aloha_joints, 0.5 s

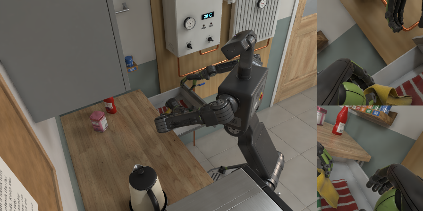R joints 23 69 -44 115 42 -20 39, 486 -230 938, 32 37 -88, 86 28 43, 43, tips 15 18 124, 21 76 125, 4 77 125, -12 77 122, -27 78 110. L joints 67 20 -113 95 -33 -50 117, 517 -73 872, 52 -38 -77, -65 41 -64, 1, tips 16 -41 123, 21 -56 125, 4 -56 125, -13 -52 122, -27 -53 109. Torso joints 464. Base. Camera -269 1084 2002, 48 -61 -62, -83 -56 -9
[1.171, 0.353, -1.977, 1.653, -0.573, -0.873, 2.035, 0.01, 0.016, -0.041, 0.123, 0.021, -0.056, 0.125, 0.004, -0.056, 0.125, -0.013, -0.052, 0.122, -0.027, -0.053, 0.109, 0.405, 1.206, -0.766, 2.014, 0.738, -0.342, 0.675, 0.45, 0.015, 0.018, 0.124, 0.021, 0.076, 0.125, 0.004, 0.077, 0.125, -0.012, 0.077, 0.122, -0.027, 0.078, 0.110, 0.464, 0.000, 0.000, 0.000]

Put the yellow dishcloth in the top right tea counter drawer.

[1.203, 0.352, -1.950, 1.671, -0.588, -0.888, 2.038, 0.00, 0.016, -0.049, 0.120, 0.021, -0.050, 0.123, 0.004, -0.054, 0.124, -0.013, -0.052, 0.122, -0.027, -0.053, 0.109, 0.405, 1.206, -0.767, 2.013, 0.739, -0.341, 0.674, 0.45, 0.015, 0.018, 0.124, 0.021, 0.076, 0.125, 0.004, 0.077, 0.125, -0.012, 0.077, 0.122, -0.027, 0.079, 0.109, 0.464, 0.000, 0.000, 0.000]
